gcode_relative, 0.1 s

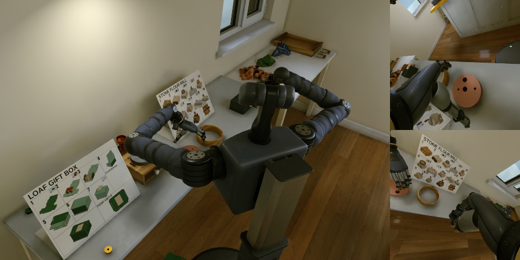R 456 -285 1137, 0 0 -100, 99 17 0, 0, tips 13 39 123, 21 48 125, 4 49 125, -12 51 122, -27 53 110. L 525 31 908, 0 -1 -100, 28 96 -1, 96, tips 15 29 113, 21 -123 113, 4 -123 114, -13 -124 110, -29 -120 89. Base. Camera -595 595 1954, 70 -37 -61, -42 -91 7

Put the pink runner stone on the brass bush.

T2 G91 G1 X-1.1 Y-3.8 Z-10.7 A0.0 B0.3 C-2.7 S96.0
